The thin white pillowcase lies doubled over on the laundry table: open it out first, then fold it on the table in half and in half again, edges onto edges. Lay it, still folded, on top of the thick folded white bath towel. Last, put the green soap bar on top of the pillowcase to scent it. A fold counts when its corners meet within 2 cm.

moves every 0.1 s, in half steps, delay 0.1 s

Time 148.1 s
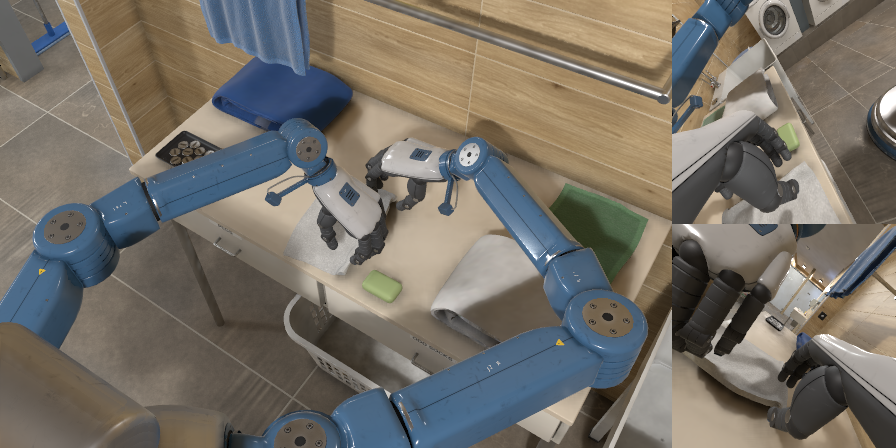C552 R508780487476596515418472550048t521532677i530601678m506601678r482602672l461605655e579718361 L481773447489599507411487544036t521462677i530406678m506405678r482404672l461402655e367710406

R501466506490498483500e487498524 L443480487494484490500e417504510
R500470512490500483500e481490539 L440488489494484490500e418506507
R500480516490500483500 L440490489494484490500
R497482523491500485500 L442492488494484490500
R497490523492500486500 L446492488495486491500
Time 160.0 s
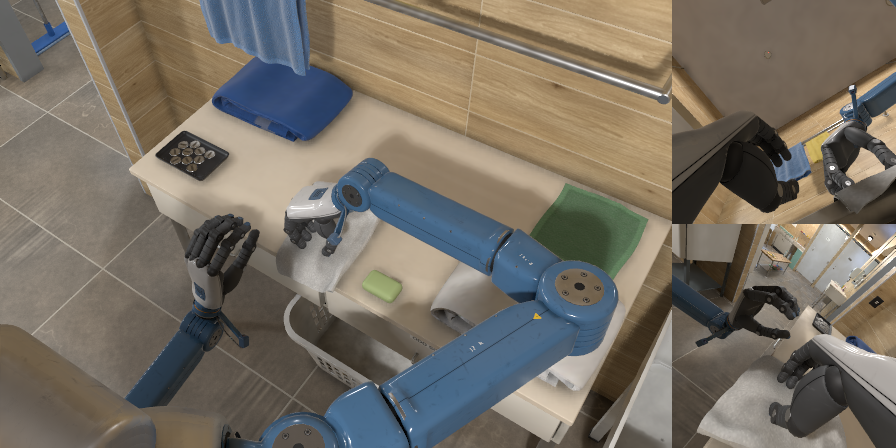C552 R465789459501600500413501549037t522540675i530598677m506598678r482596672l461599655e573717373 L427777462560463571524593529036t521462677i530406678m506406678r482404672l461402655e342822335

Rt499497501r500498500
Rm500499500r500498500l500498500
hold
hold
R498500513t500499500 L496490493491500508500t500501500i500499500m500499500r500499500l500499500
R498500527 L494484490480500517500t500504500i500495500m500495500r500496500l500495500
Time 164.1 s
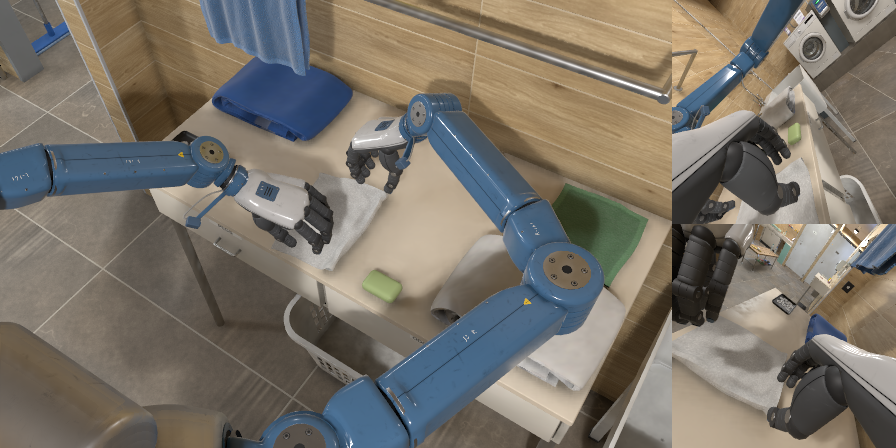C552 R500777495500600499416500554048t522532677i530601678m506602678r482602672l461604655e568715380 L462772451524597505410520539044t521466677i530401678m506401678r482399673l461397655e345673401

L537506499499522529500e606536509
L534506498498520527500e604542506
L528504497497516523500e588546503
L521502497500512516500e565544503
R496496498
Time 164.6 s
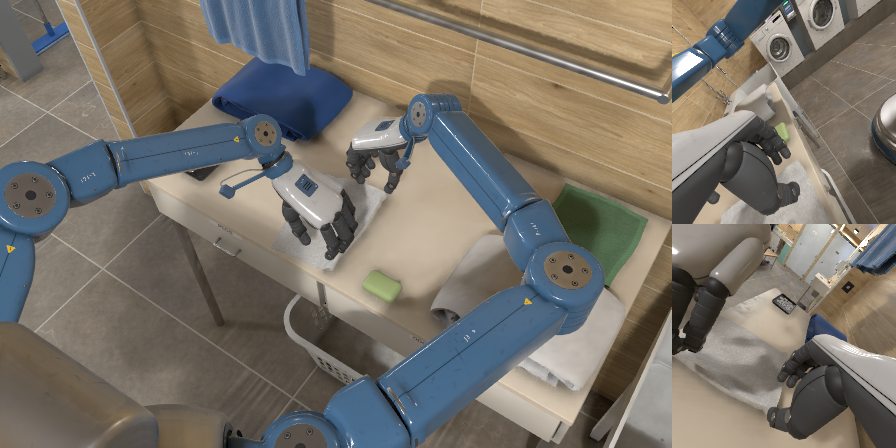C552 R500777495500600499416500554048t521532677i530601678m506602678r482602672l461604655e568715380 L469775451501600500416501554044t521466677i530401678m506401678r482399673l461397655e367681402

L500498496501502502500
hold
hold
hold
R476498510503500501500
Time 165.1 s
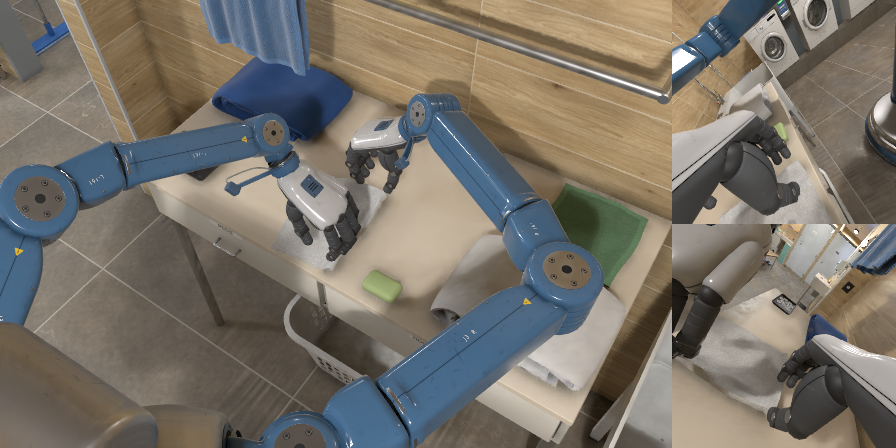C552 R500777495500600499416500554048t521532677i530601678m506602678r482602672l461604655e568715380 L469775451500600500417500555044t521466677i530401678m506401678r482399673l461397655e368681402

R450500521504500502500
R430502528502498503500
R425502531505496504500
R422500533506496506500
R423500532506498506500
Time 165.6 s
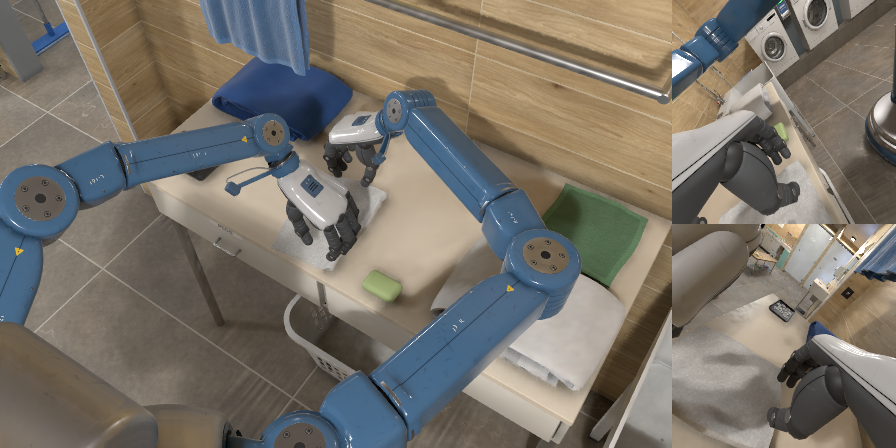C552 R482778504496600502415495552048t521532677i530601678m506602678r482602672l461604655e560717390 L469775451500600500417500555044t521466677i530401678m506401678r482399673l461397655e368681402

R423502532506498506500e455510546
R425508531506498506500e456508543
R435522525505498504500
R450538518
R465536512
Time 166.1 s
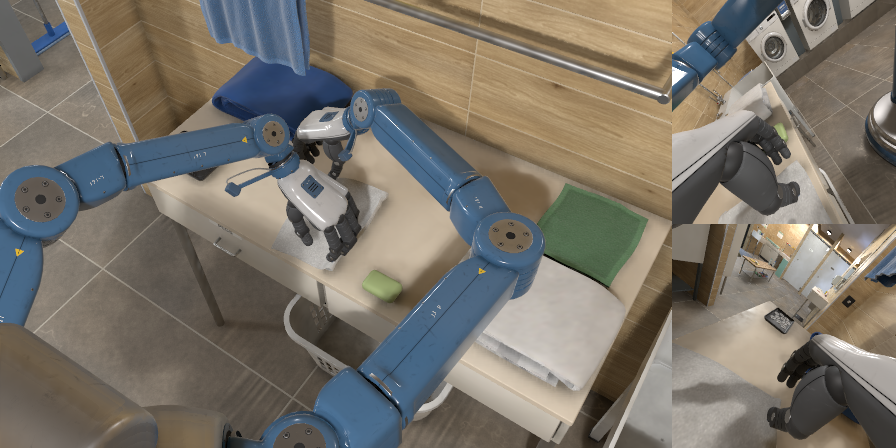C552 R464784512492600504414491550048t521532677i530601678m506602678r482602672l461604655e550720400 L469775451501600500417500555044t521466677i530401678m506401678r482399673l461397655e368681402

R480528505
R491512501
hold
R498496497503500501500
hold
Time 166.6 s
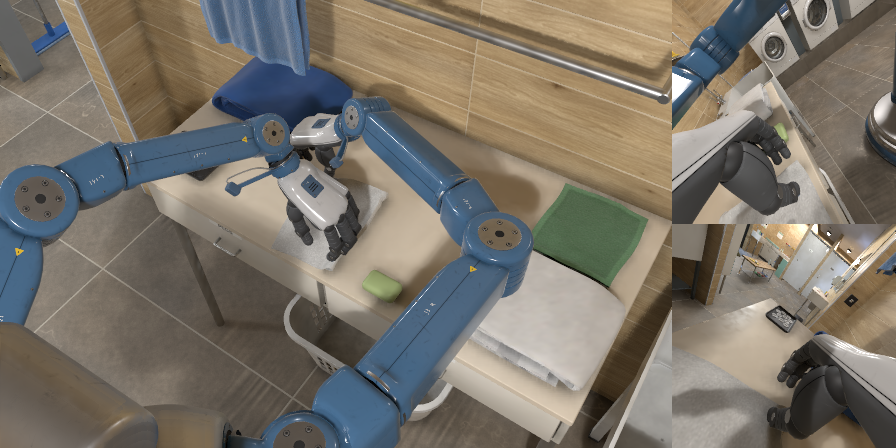C552 R462788513491599505414490550048t521532677i530601678m506602678r482602672l461604655e548722402 L469775451500600500417500555044t521466677i530401678m506401678r482399673l461397655e368681402

hold
hold
R498498497
R498500497
R498502497
R498502497
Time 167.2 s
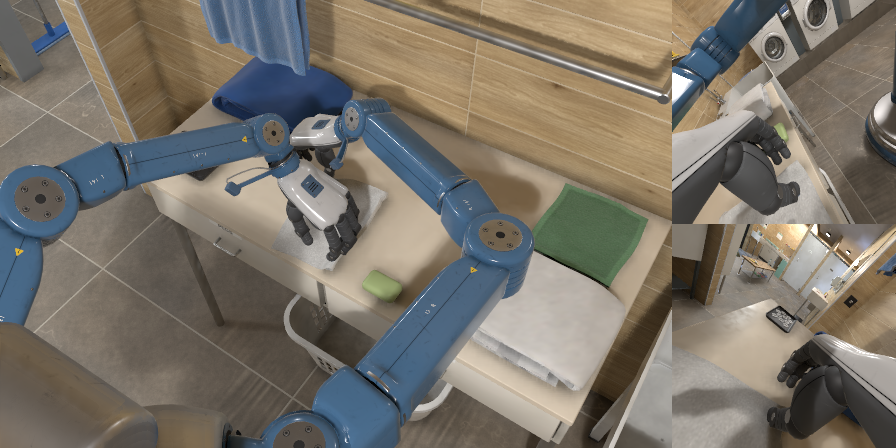C552 R462788513491599506414490550048t521532677i530601678m506602678r482602672l461604655e548723401 L469775451501600500417500555044t521466677i530401678m506401678r482399673l461397655e368681402

R498496497
hold
R499498498
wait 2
Rt500500499
hold
R503498498
R512496497
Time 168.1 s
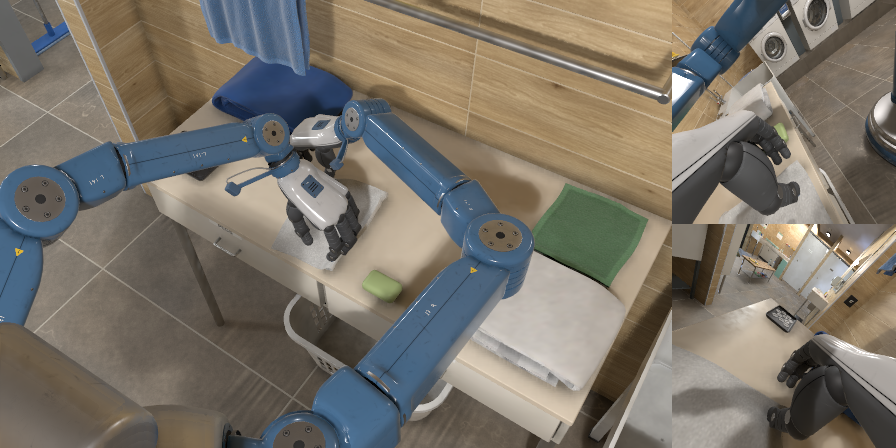C552 R462789513491599506414490550048t522532676i530601678m506602678r482602672l461604655e548723401 L469775451501600500417500555044t521466677i530401678m506401678r482399673l461397655e368681402

R518496499t499500500
R518498499
R517500497t500500501
R517498497
R518498499t500499501
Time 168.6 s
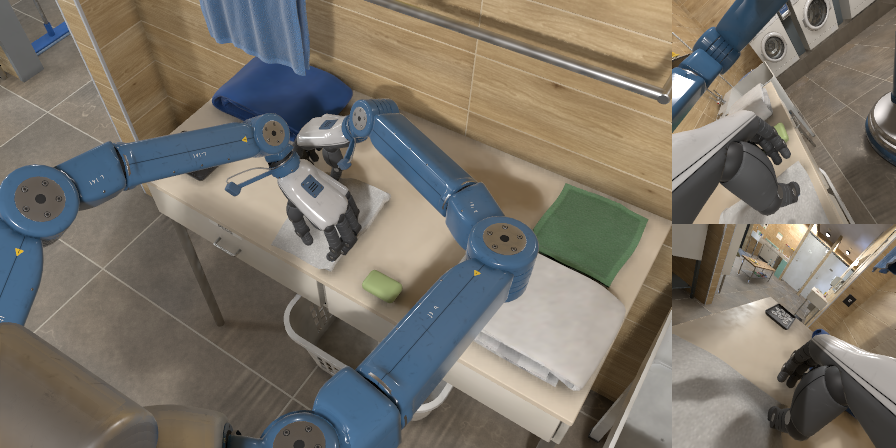C552 R467789513491599506414490550046t521533676i530601678m506602678r482602672l461604655e550723400 L469775451501600500417500555044t521466677i530401678m506401678r482399673l461397655e368681402

R518500499t500498500
R518500499
R518500499t499497500
R512500497
hold
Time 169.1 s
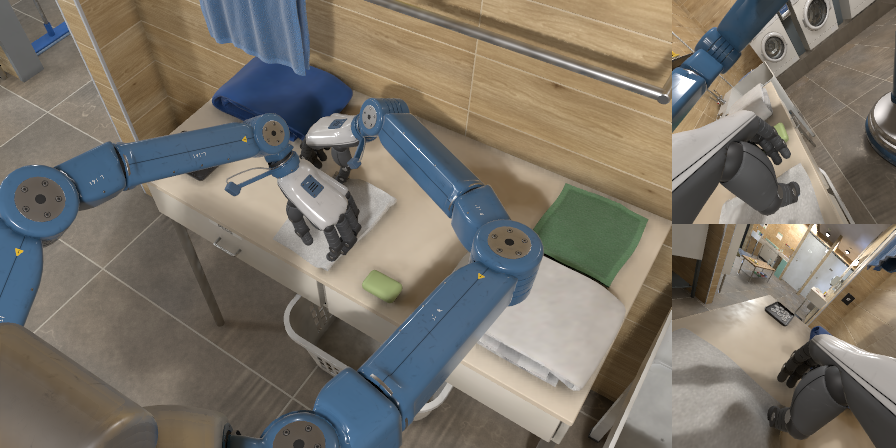C552 R472789513491599506414490550047t522533676i530601678m506602678r482602672l461604655e552724398 L469775451501600500417500555044t521466677i530401678m506401678r482399673l461397655e368681402

Rt499497501
hold
Rt500498501i500498500l500499500 Lt500499500m500502500
R501486497500502500500t500503500i500495500m500496500r500496500l500495500 L500500496t500495500i500504500m500505500r500504500l500504500
R500468496499504498500t500506500i500494500m500495500 L501502497501502502500r500505500l500505500e512524504
R510450489499506498500m500495500r500496500l500495500 L502504496i500504500e510530506
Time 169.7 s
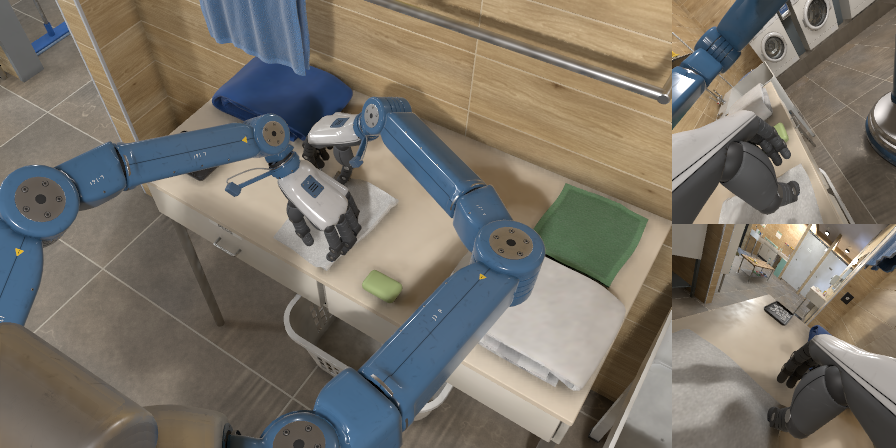C552 R472786513492600505415490552041t521534677i530596678m506598678r482599672l461600655e552722398 L469775451500600500417500556037t521462677i530404678m506405678r482402673l461400655e368682402

R524442478499508498500t500501500m500499500r500496500l500497500 L501504495501502502500t500497500i500501500m500502500r500503500e510530506
R544454464499510498500t500505499i500496499m500499500r500493500l500494500 L501506495501504502500t500501500m500501500r500500501e512532504
R559476455498510497500t500501500i500499500m500498500r500499500l500499500 L504506495504504502500t500501500i500501500m500500499r500501500e515530505
R568494450496508498500t500503500i500499500m500499500r500501500 L504506495504504502500t500501500e517530506
R570498449496508498500t500499500i500502500m500498500r500502500 L504508495502504503500e521530504
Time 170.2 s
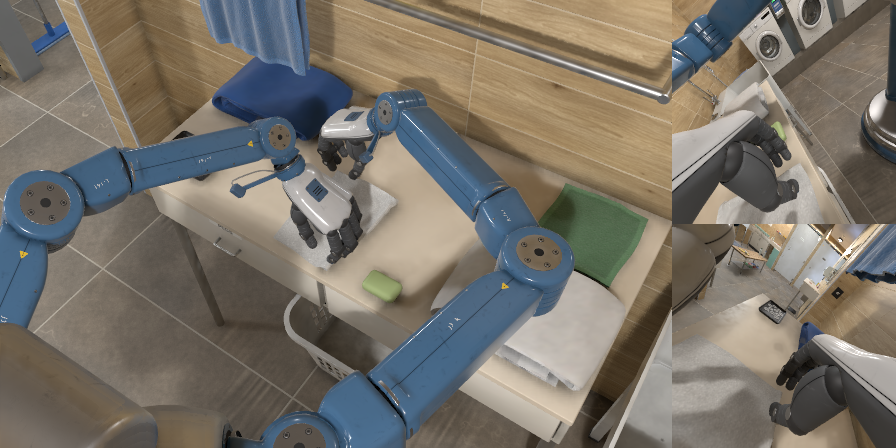C552 R486777504495600505420493559033t521539677i530593678m506595678r482595672l461597655e563718387 L470777451498600502419497558035t521462677i530406678m506406677r482405673l461402655e369686403

R570498449496508498500 L502508496501504502500e518530503
R568496450496508498500 L502506496501504502500e517528501
R565502452496508498500 L501504497e515528502
R559510455496506498500 L501504497501502502500e515528502
R544520464496504498500 L501504497504504502500e514530503
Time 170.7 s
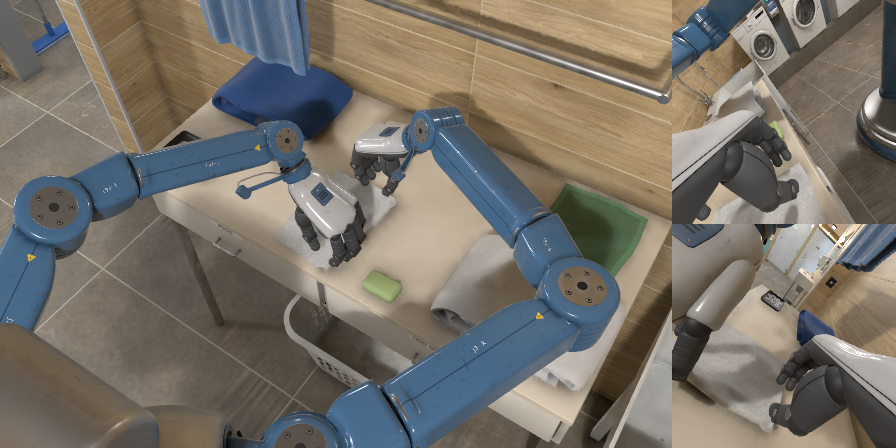C552 R504778491497600503424496565034t521539676i530594678m506594678r482595672l460597655e574716371 L471780451496600503421495561035t521462677i530406678m506406677r482405673l461402655e370691404

R527526479 L501502497e514526503
R512520488 Le511522503
hold
hold
hold
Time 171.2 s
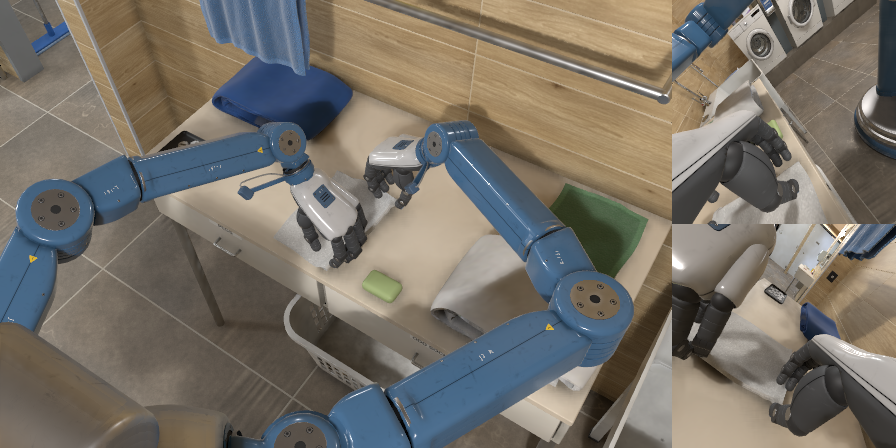C552 R508783488497600502425497566034t521539676i530594678m506594678r482595672l460597655e576717367 L472781451495600504422494562035t521462677i530406678m506406677r482405673l461402655e370693404

hold
hold
L498498497
R497496499
hold
hold
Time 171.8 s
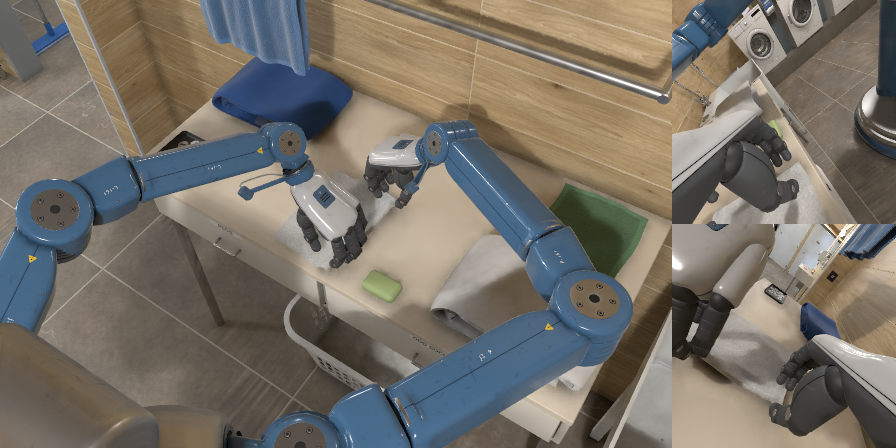C552 R508782488498600502425497566034t521539676i530594678m506594678r482595672l460597655e576717368 L472781451495600504421494562035t521462677i530406678m506406677r482405673l461402655e370693404

R498508497 L498510497e511528503
R498522497 L498522497e506546506
R496526498 L498528497e507552508
R496520498 L498524497e510542506
R498510497 L498512497500500500500
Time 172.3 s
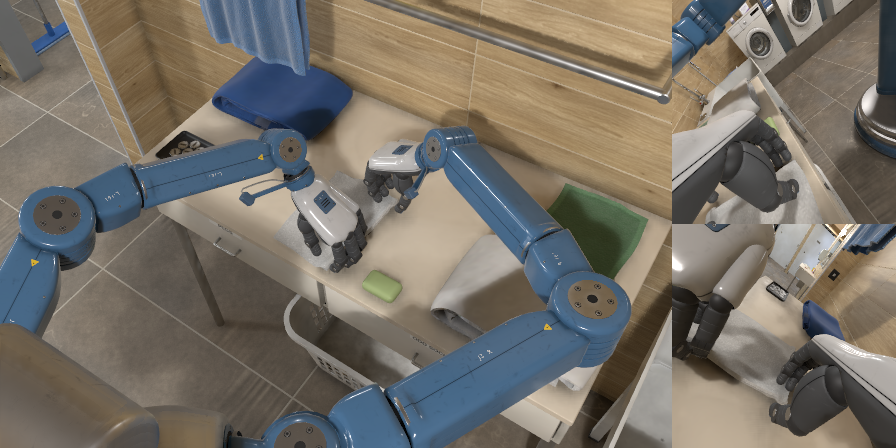C552 R508788488498600502425497566034t521539676i530594678m506594678r482595672l460597655e576718368 L472786451495600504421494562035t521462677i530406678m506406677r482405673l461402655e369700405

hold
hold
hold
L498498497
R497500499 L498500497
L498502497
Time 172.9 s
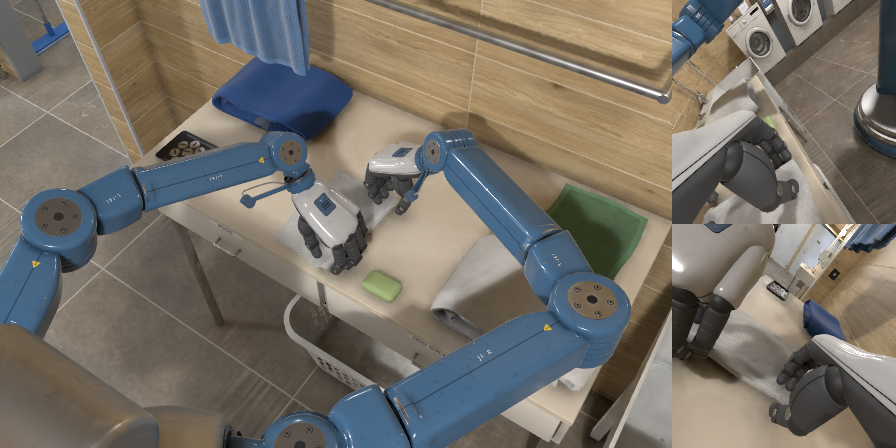C552 R508788488498600502425497566034t521539676i530594678m506594678r482595672l460597655e576718368 L472787450495600504421494562035t521462677i530406678m506406677r482405673l461402655e369701405

R498502497 L498502497
R498502497 L498502497
R499502498 L498502497
R499502498 L499504498
hold
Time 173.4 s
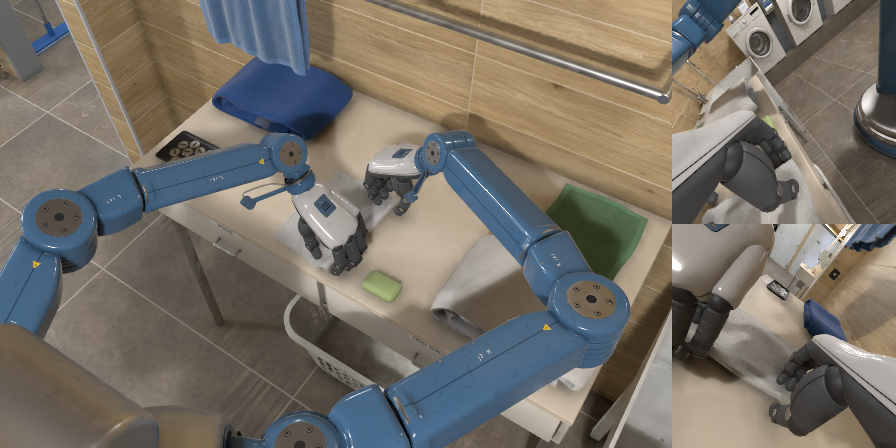C552 R508789488497600502425497566034t522539676i530594678m506594678r482595672l460597655e576718368 L472788450495600504421494562035t521462677i530406678m506406677r482405673l461402655e369701406

L497502499m500500501
hold
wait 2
R498502497501500502500 L496502498499500498500i499499501
L496502498497500495500
L496502498497500495500
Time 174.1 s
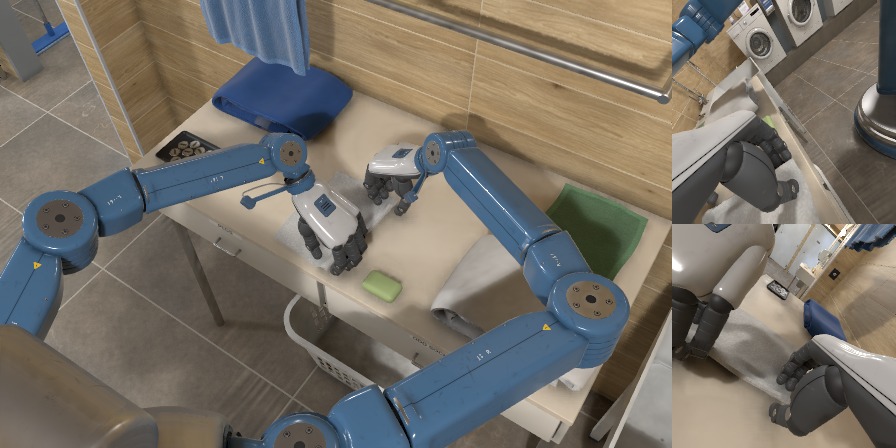C552 R508789488497600503425496566034t521539676i530594678m506594678r482595672l460597655e576719368 L472788450496600503421495562035t521462677i530407678m506406678r482405673l461402655e368703406

hold
Lt500499500i500498500
Rt500501501m500501501
L499502498
Li501498501
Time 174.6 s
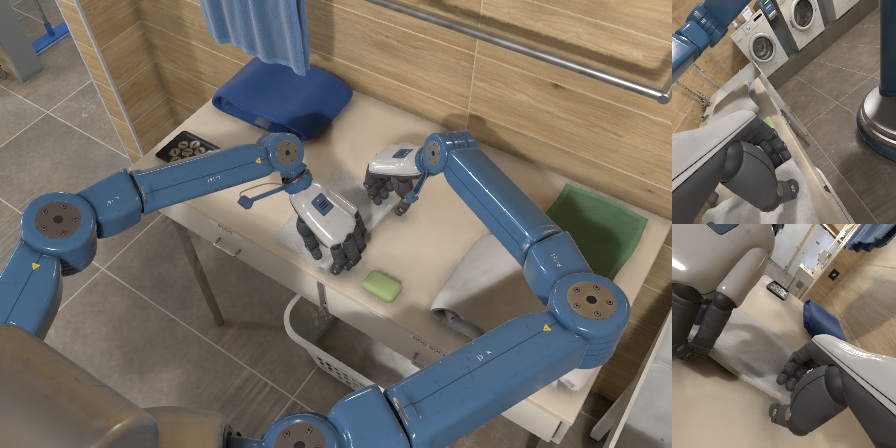C552 R508789488497600502425496566034t521539677i530594678m506595678r482595672l460597655e576719368 L471788451498600502421498562034t521461677i529406678m506406678r482405673l461402655e368703406

L498502497
Rt500505499i500497500m500496499r500497500l500496500 Lt500497500i500503500m500504499r500503500l500504500
R500502496t500507499i500496500m500494499r500496500l500495500 L500502496t500495500i500506500m500506500r500505500l500505500
R501502495i500496500r500496500l501495500 L501502495l500505500
R501502495t500505500i500496500m500495500r500495500l501495500 L501502495t500495500i500506500m500505500r500505500l500506500
R501500495i500496500m500496500r500496500l500495500 L500502493t500496500i500506500m500506500r500505500l500506500
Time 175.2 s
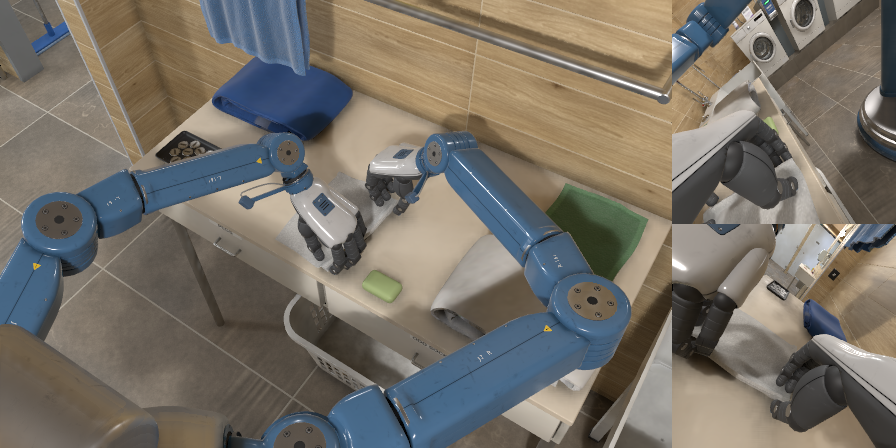C552 R508789488497600503425496566023t521545677i530590678m506589678r482590672l461591655e576719367 L472788450498600501421498562024t521457677i530412678m506412678r482410673l461408655e368703406

R501502495t500504500i500496500m500496500r500495500l500496500 Lt500496500i500506500r500505500l500506500
R501502495t500505500i500496500m500495500r500495500l500496500 L500504496t500495500i500507500m500505500r500505500l500506500
R501502495i500496500r500495500l500496500 L501504495t500495500i500507500m500506500r500505500l500506500
R502502496t500505500i500496500m500495500r500495500l500496500 L501502495t500495500i500507500m500506500r500505500l500506500
R504502495t500505500i500495500m500495500r500495500l500496500 L501502495t500494500i500508499m500506500r500505500l501506500
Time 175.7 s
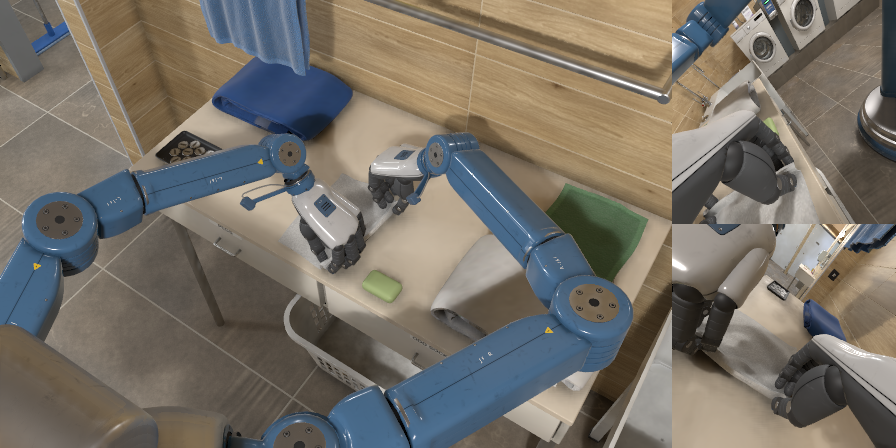C552 R509789487497600503425496566011t521550677i530583678m506582678r482582672l461584655e576719367 L473788449498600502421497562009t521451677i530421679m506421678r482419673l460418655e368703406

Rt500505500i500495500m500495500r500495500l500495500 Lt500494499i500508499m500506499r500505500l501506500
R501504495t500505500i500495500m500495500r500495500l500495500 L500504493t500493499i500507499m500506499r500505500l500506500
R501504495t500506500i500495500m500495500r500495500l500495500 L500504493t501493500m500506500r500505500l500505500
R501502495t500506500i500495500m500495500r500495500l500495500 L501502495t501498499i500502499m501500500r500506500
R501502497500500500500t500507499i500494500m500494500r500495500l500495500 Lt502486496i499508497m500503498r500505500
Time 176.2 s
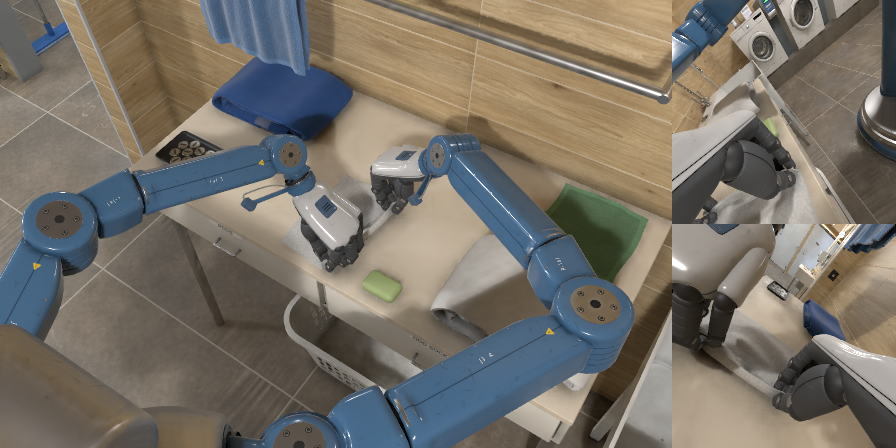C552 R509789487497600503425496566000t521556678i530578679m506576678r482574673l461577655e577718366 L473788449498600502421497562000t520448678i530428679m506428679r482427673l461426655e369703406

R501504497t500503499i500493499m500494499r500496500 Lt503474491i498514495m500507497
Rt500506498i500495499m500498499 Lt504467488i498518493m500509496
Rt501518495i499491497m500496498
Rt502529490i498486494m501494496 L498502497
Rt503536486i498482492m501491496
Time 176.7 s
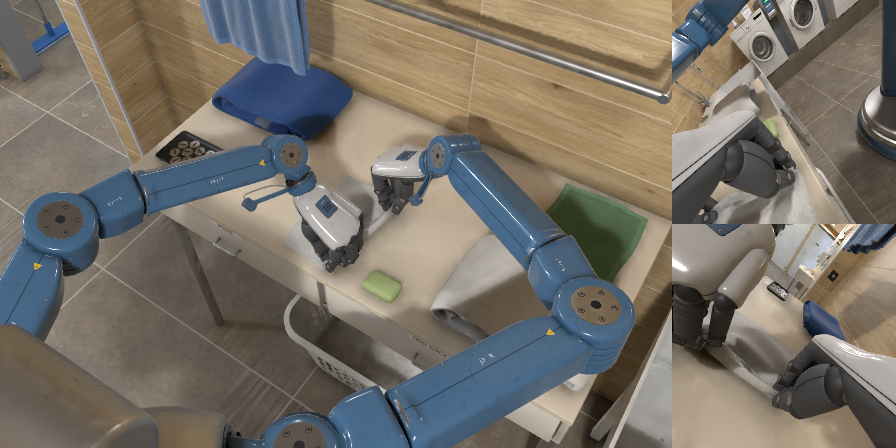C552 R510789487496600503425495566000t521556678i530576679m505573678r482570673l461573655e577718366 L473788449498600502421497562000t520445677i531428679m505428678r482430673l461427655e369703406

hold
hold
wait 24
R499488498 L498488497e507514500
R497472502500498500500 L495470499e501514502
R491452508 L489454502e497514502
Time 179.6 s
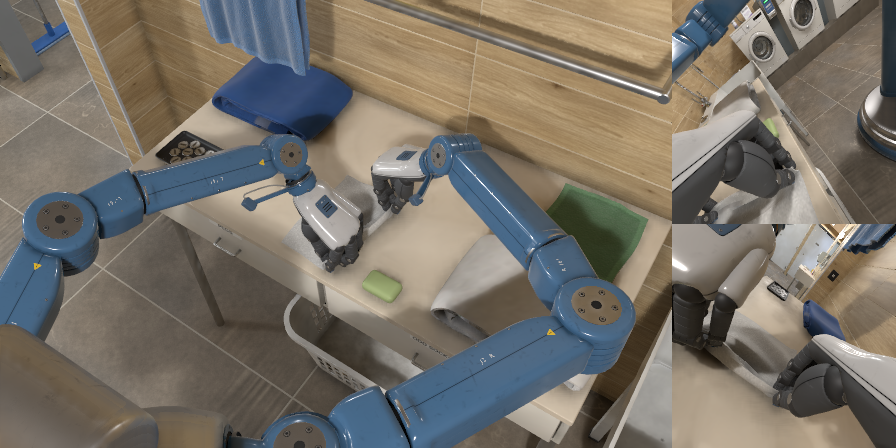C552 R510788487496600503425495565000t522558678i531576679m506573678r482570673l461573655e577718366 L473786449498600502421497562000t520445677i531428679m505428678r482430673l461427655e367703406

R483442510500498500500 L487444505501498502500e499518503
R478438513 L482440509e499520503
R474440515503498501500 L480442510e504516502
R474442518503496501500 L478446511501498502500e505502501
R474444518 L478446513
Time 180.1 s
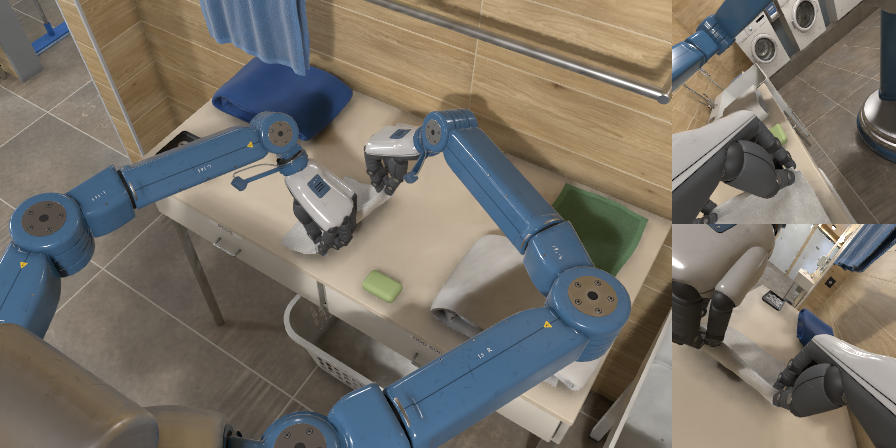C552 R505773491496600504423494564000t522558678i531577679m506573678r482570673l461573655e574715371 L469772452497600502421496561000t520445677i531428679m505428678r482430673l461427655e363704407

R472444519500498500500 L478444513
R469444518500498500500 L477444512499500503500
R470444520500498500500 L478446513
R470446520501498502500 L476446514501498502500
R468448521501496502500 L474446515501498502500
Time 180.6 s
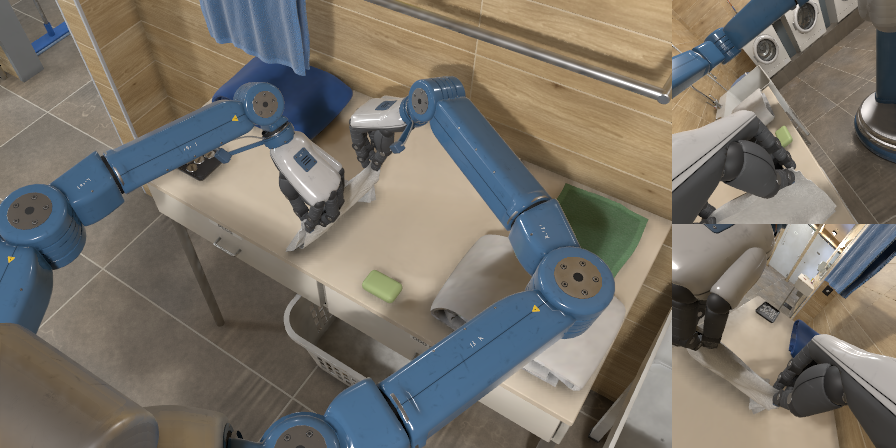C552 R497758497495600504422494562000t522558678i531577679m506573678r482570673l461573655e569713380 L464757457496600503420495560000t520445677i531428679m505428678r482430673l461427655e361697406

R468448521e470482539 L475448513501498502500
R474456518502498499500 L478458511
R479466512 L482468509501500502500
R489482504 L490480503
R497492499
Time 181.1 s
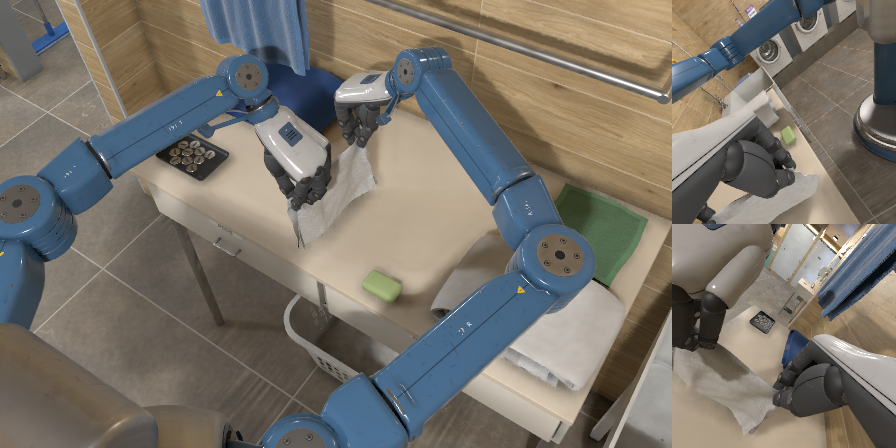C552 R490748503494600504421493560000t522558678i531577679m506573678r482570673l461573655e564709386 L458746461495600503420494559000t520445677i531428679m505428678r482430673l461427655e361692405

hold
hold
hold
hold
hold
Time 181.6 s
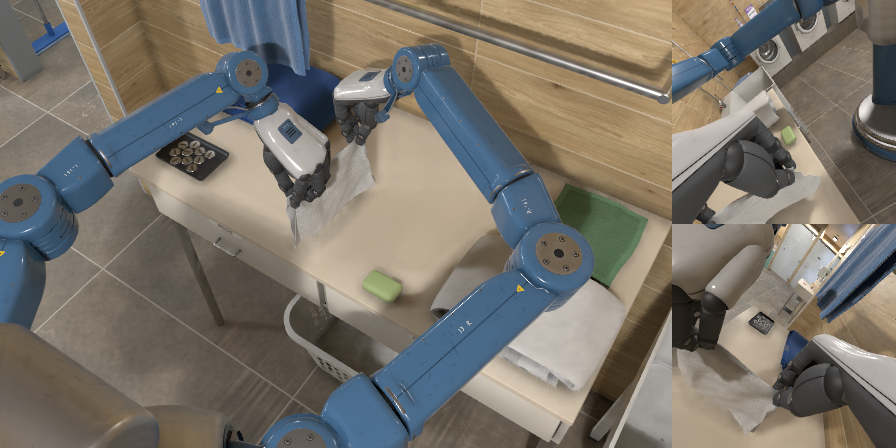C552 R491748503494600504421493560000t522558678i531577679m506573678r482570673l461573655e564709386 L458746461495600503420494559000t520445677i531428679m505428678r482430673l461427655e361692405

hold
hold
hold
hold
hold
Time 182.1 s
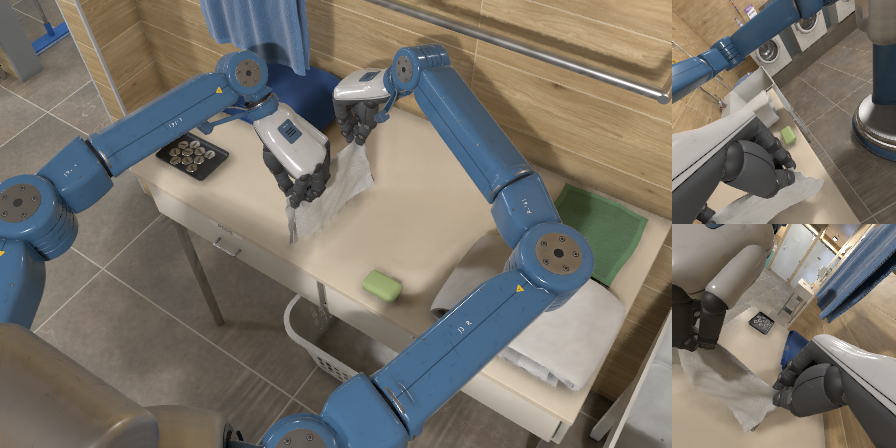C552 R491748503494600504421493560000t522558678i531577679m506573678r482570673l461573655e564709386 L458746461495600503420494559000t520445677i531428679m505428678r482430673l461427655e361692405

hold
hold
hold
hold
hold
hold
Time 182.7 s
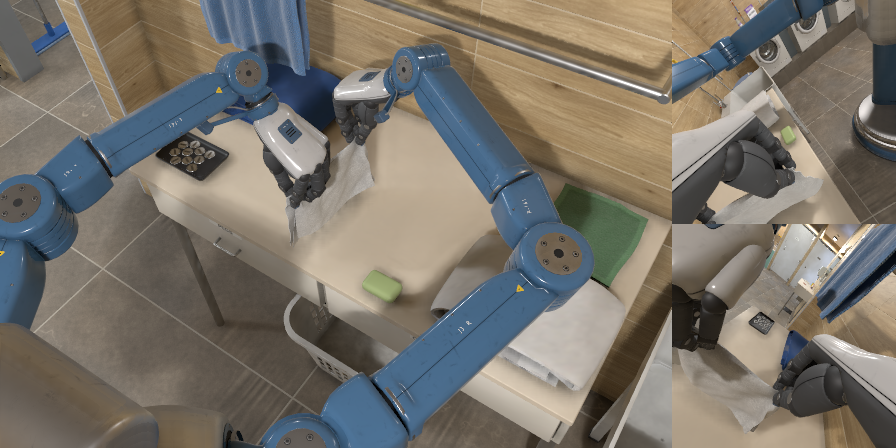C552 R491748503494600504421493560000t522558678i531577679m506573678r482570673l461573655e564709386 L458746461495600503420494559000t520445677i531428679m505428678r482430673l461427655e361692405

hold
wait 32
R496496498501500502500 L496498498
R492496502507500508500 L488498503496500493500
R488496507512500516500 L479498508489498486500
R485496509515498521500 L471498515485498479500
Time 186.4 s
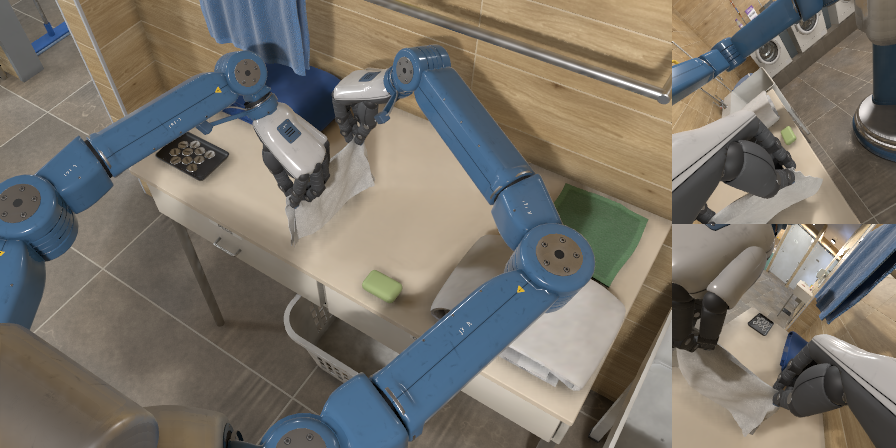C552 R490748504491599508421488560000t522558678i531577679m506573678r482570673l461573655e565711384 L457746461498600501420498559000t520445677i531428679m505428678r482430673l461427655e359694406

R482498509519498524500 L469498518484500477500
R480498510520500525500 L469500518484500477500
R483500510518500526500 L470500516482500478500
R481498511519498528500 L470500516482500478500
R481500511518498526500 L471502515484500477500
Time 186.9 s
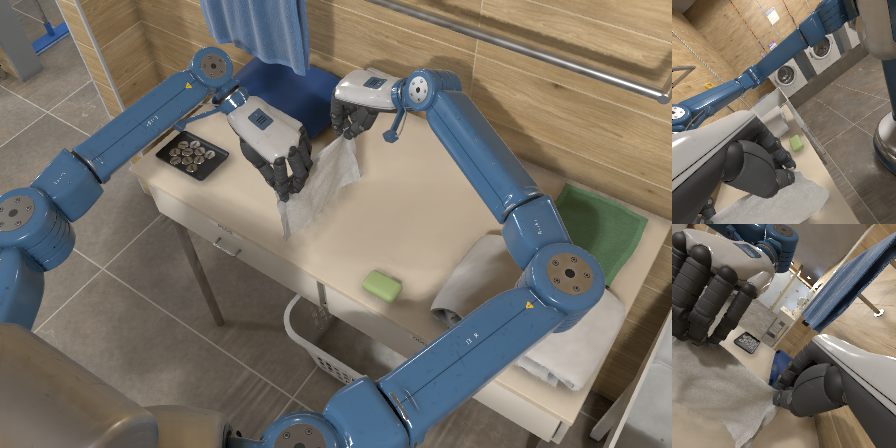C552 R484747508469592523426461555000t522558678i531577679m506573678r482570673l461573655e569718379 L451746466520597486422524557000t520445677i531427679m505428678r482430673l461427655e355705408

R485500509516500523500 L475502513486498480500
R485500506513500518500 L479500508489500486500
R492498502509500511500 L488498500493500492500
hold
L499498494
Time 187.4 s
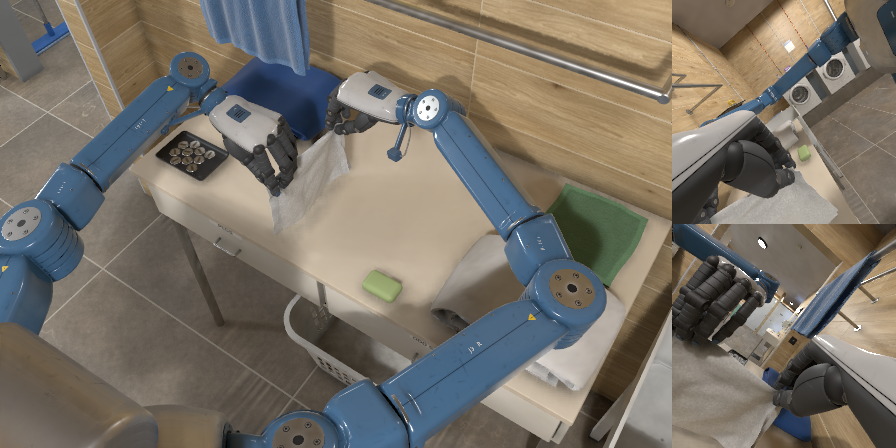C552 R480747511455583533433444549000t522558678i531577679m506573678r482570673l461573655e570723377 L447746469533591476426541554000t520445677i531427679m505428678r482430673l461427655e355711408

hold
hold
hold
hold
L496496493
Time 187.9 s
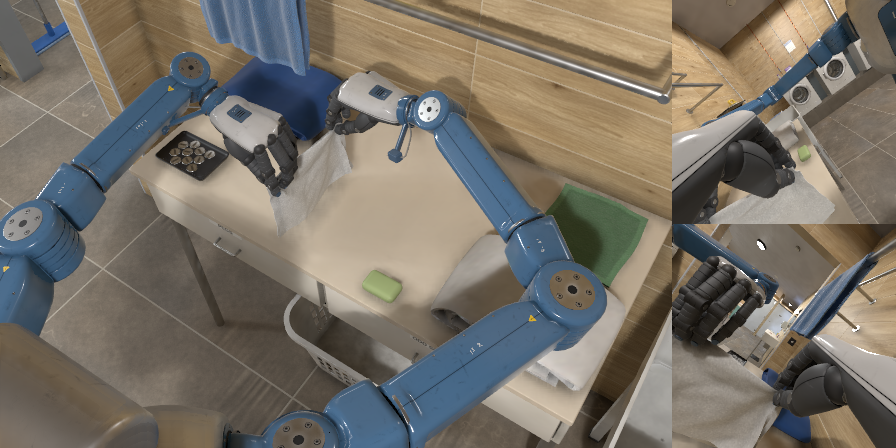C552 R480747511455583533433444549000t522558678i531577679m506573678r482570673l461573655e570723377 L447746469533591476426541554000t520445677i531427679m505428678r482430673l461427655e355711408

hold
hold
hold
hold
hold
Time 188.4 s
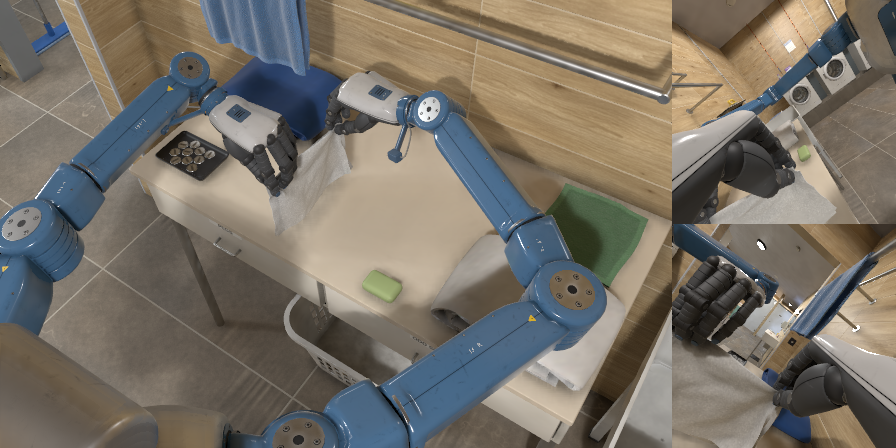C552 R480747511455583533433444549000t522558678i531577679m506573678r482570673l461573655e570723377 L447746469533591476426540554000t520445677i531427679m505428678r482430673l461427655e355711408

hold
hold
hold
hold
hold
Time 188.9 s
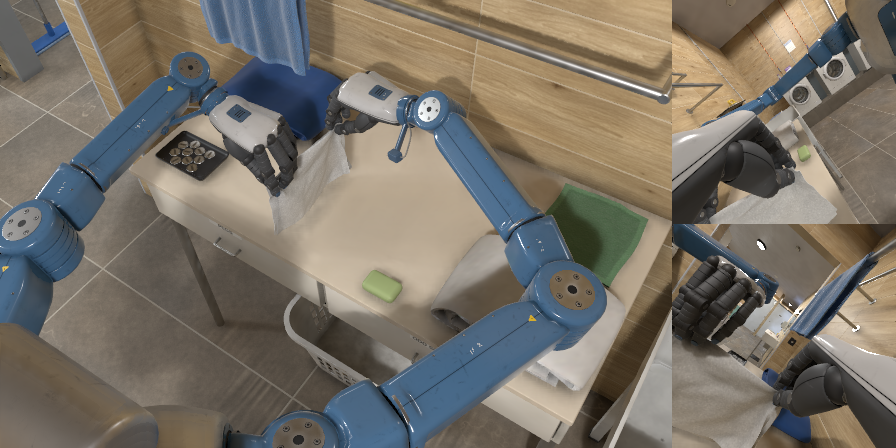C552 R480747511455583533433444549000t522558678i531577679m506573678r482570673l461573655e570723377 L447746469533591476426540554000t520445677i531427679m505428678r482430673l461427655e355711408

hold
R498498497492500491500 L501496490502500503500
R499498494486500480500 L504496488504500507500
R499496494483500475500e478466534 L508494486508500509500
R503498493481500472500 L508492486509500511500
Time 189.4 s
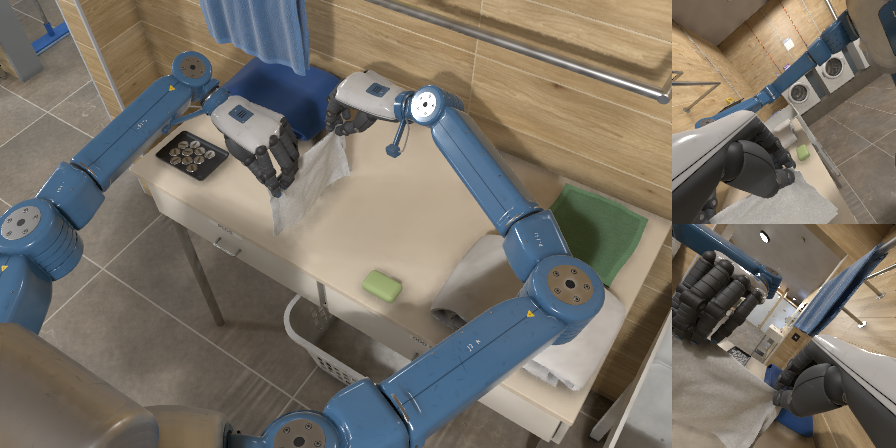C552 R480748510462589527428454552000t522558678i531577679m506573678r482570673l461573655e568719380 L448746469529593478425537554000t520445677i531427679m505428678r482430673l461427655e354709408

R503498493480500470500 L511492484509500511500
R502502492479500468500 L512494486509500511500
R501502495480500470500 L512492486509500511500
R500500496480500470500 L511492484509500511500
R499500494480500470500 L510494485509502511500
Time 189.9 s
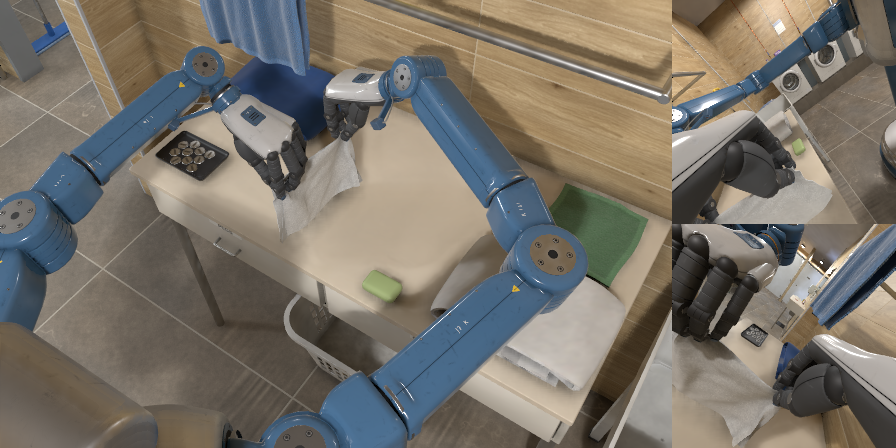C552 R483750508487599508420485558000t522558678i531577679m506573678r482570673l461573655e560710390 L451745466519597486421523557000t520445677i531427679m505428678r482430673l461427655e355703407

R499502494480500470500 L509492488508502509500
R501502495484500473500 L507492489506500506500
R500500496487500478500 L504494491505500504500
R497498495492500486500e472486524 L500496493504500502500
hold
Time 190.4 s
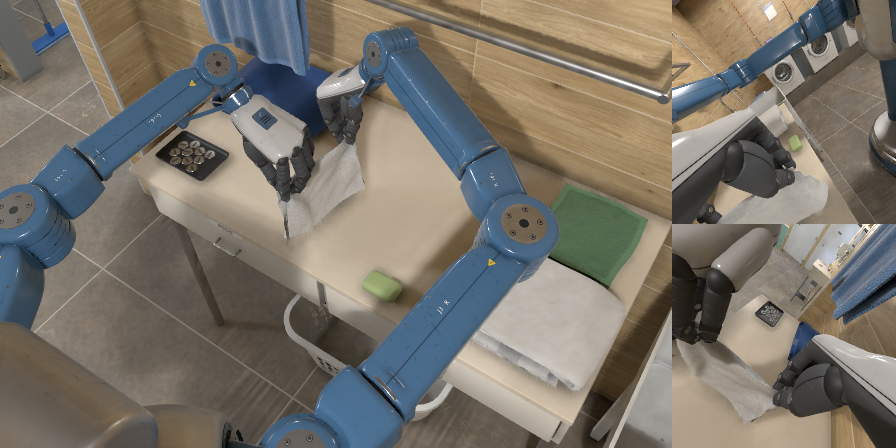C552 R485751507510599492420513559000t522558678i531577679m506573678r482570673l461573655e551704399 L453744464511599491420514559000t520445677i531427679m505428678r482430673l461427655e356699407

hold
hold
R499496498
hold
hold
